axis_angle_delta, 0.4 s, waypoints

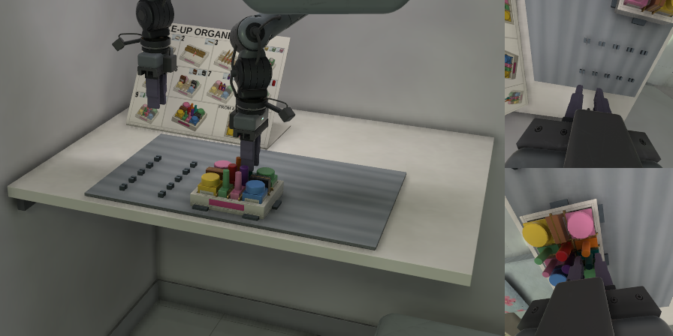R 250 70 85, -1 0 -100, 88 -47 -1, 24. L 431 269 172, -1 0 -100, -89 46 1, 24. Base. Camera -1319 312 767, 90 -14 -40, -14 -99 3

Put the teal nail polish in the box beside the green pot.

right position: -0.1 0.0 4.5
base: 0.0 0.0 0.0
